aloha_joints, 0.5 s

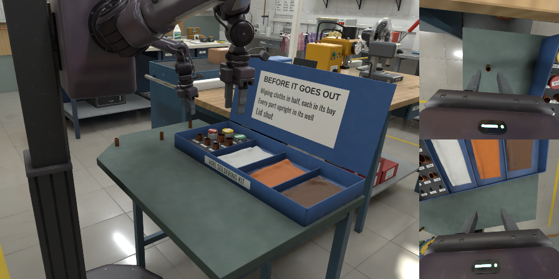R joints 127 49 -120 126 -75 19 163, 391 -193 282, -1 0 -100, 0 -100 0, 53. L joints 76 60 -96 82 -62 -9 118, 536 389 87, 17 2 -98, 14 -99 0, 36. Torso joints 785. Base. Camera -146 -984 562, 46 80 -37, 87 -49 3
[1.324, 1.054, -1.672, 1.423, -1.082, -0.158, 2.060, 0.33, 2.225, 0.851, -2.101, 2.197, -1.311, 0.330, 2.844, 0.48, 0.785, 0.000, 0.000, 0.000]

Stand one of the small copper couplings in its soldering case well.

[1.305, 1.046, -1.676, 1.402, -1.058, -0.158, 2.047, 0.33, 2.225, 0.851, -2.101, 2.197, -1.311, 0.330, 2.844, 0.48, 0.785, 0.000, 0.000, 0.000]
